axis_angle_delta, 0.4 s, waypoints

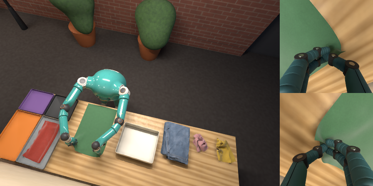R 693 -128 850, 7 6 -100, -71 71 -1, 0, tips 0 -6 145, 12 6 145, -12 4 146. L 700 131 849, 7 -7 -100, 71 71 0, 0, tips 0 -1 141, 12 0 142, -12 -1 144. Base. Camera 848 501 2483, -48 -6 -87, -23 97 5

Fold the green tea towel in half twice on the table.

right position: 0.0 0.0 0.0; thumb: 0.0 2.5 -1.6; index: 0.0 -1.9 -0.9; middle: 0.0 -2.0 -1.1
left position: 0.5 -0.9 -0.4; rotation: 0.66 0.75 0.00 3.8; gripper: 5.3; thumb: 0.0 3.6 0.5; index: 0.0 -3.5 0.4; middle: 0.0 -3.3 0.3
base: 0.0 0.0 0.0
